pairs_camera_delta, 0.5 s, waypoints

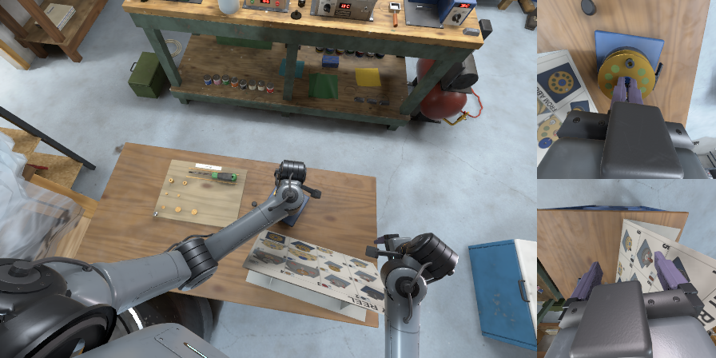R 330 233 675, 0 38 93, 5 93 -38, 94. L 67 62 857, 1 37 93, 58 -76 30, 8. Base. Camera 912, 0 -38 -93

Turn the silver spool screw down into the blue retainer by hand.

R: position x=+0 y=+0 z=+0 | L: position x=+1 y=-1 z=+1 rotation rx=+0.4 ry=+21.8 rz=+53.8 grip=-8
